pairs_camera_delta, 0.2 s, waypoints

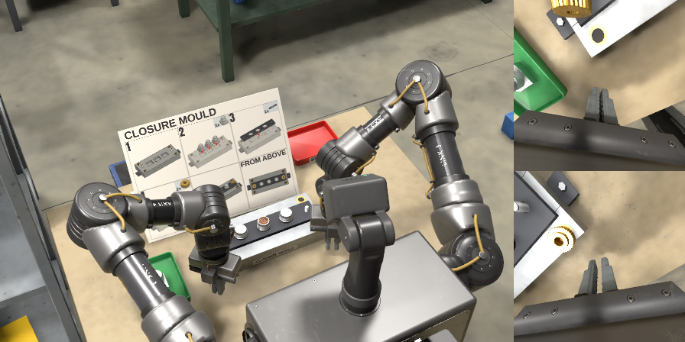R 185 179 1748, 3 70 72, 100 3 -7, 9. L -90 273 1667, 3 69 72, 93 24 -27, 3. Base. Camera 2299, -3 -69 -72

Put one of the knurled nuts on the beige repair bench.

R: position x=-1 y=-13 z=-13 rotation rx=-1.3 ry=+9.8 rz=+10.8 grip=+9 | L: position x=+0 y=-19 z=-17 rotation rx=-2.1 ry=+10.9 rz=+13.4 grip=+14 | base forward=+0 left=+0 turn_left=+0.0
